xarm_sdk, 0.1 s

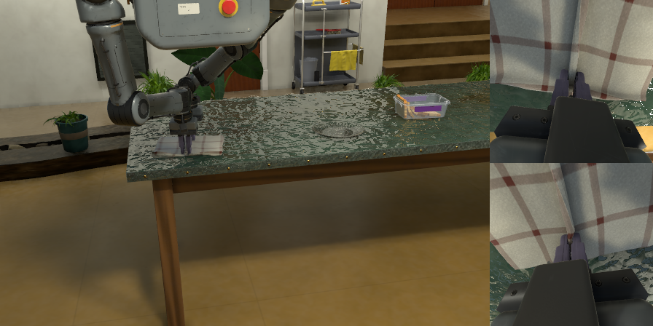R 542 -17 14, -3 1 -100, 28 96 1, 7. L 408 21 15, 12 -3 -99, -29 -96 0, 13. Base. Camera -1303 193 679, 90 -21 -39, -23 -97 -3
right.set_servo_cartesian([542.3, -17.2, 14.4, 179.6, -1.7, 163.6])
right.set_gripper_position(61)
left.set_servo_cartesian([408.2, 20.6, 15.4, -179.9, -7.3, -16.6])
left.set_gripper_position(121)
base.move(0.0, 0.0, 0.0)

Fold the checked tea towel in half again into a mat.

right.set_servo_cartesian([540.7, -18.3, 13.4, 179.7, -1.8, 163.6])
right.set_gripper_position(37)
left.set_servo_cartesian([406.2, 21.9, 14.4, -179.9, -7.2, -16.6])
left.set_gripper_position(65)
